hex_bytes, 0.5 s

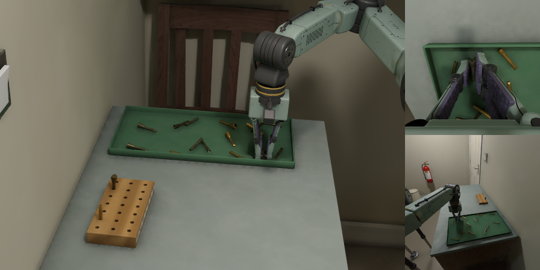R 169 769 1320, -1 100 1, -100 -1 9, 11. Base. Camera 790, 2 49 87, 100 -4 0

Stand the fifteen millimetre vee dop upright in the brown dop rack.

7FC8176597FD7EA71DF41800800800
